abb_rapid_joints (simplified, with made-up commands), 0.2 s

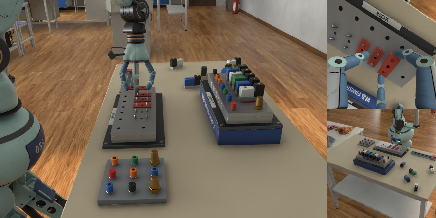R joints -27 21 114 -20 45 -44, 367 149 909, -2 -20 -98, 6 98 -21, 64, tips 0 -37 146, 36 19 146, -37 20 146. Torso joints 255. Base. Camera 381 -812 1294, 7 89 -44, 100 -9 -2
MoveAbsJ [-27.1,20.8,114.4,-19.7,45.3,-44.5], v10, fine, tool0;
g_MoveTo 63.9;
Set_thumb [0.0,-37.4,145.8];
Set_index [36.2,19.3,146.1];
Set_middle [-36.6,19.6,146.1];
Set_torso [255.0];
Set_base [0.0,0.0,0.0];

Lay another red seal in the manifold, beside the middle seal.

MoveAbsJ [-20.4,18.8,117.6,-20.9,42.8,-49.7], v300, fine, tool0;
g_MoveTo 49.5;
Set_thumb [0.0,-37.3,145.6];
Set_index [32.6,18.3,145.4];
Set_middle [-32.7,18.5,145.6];
